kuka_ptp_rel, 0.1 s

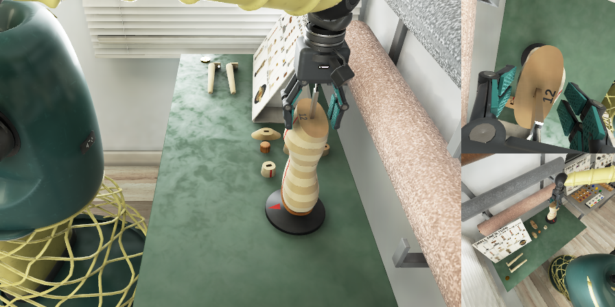R joints 144 17 48 97 140 72 128, 699 0 275, 1 0 -100, -97 -23 -1, 74. Torso joints 405. Base. Camera 678 -607 698, -16 73 -66, 98 22 1

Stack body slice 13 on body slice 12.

PTP_REL {A1 0.28, A2 0.04, A3 0.18, A4 -0.43, A5 0.27, A6 0.63, A7 -0.22}
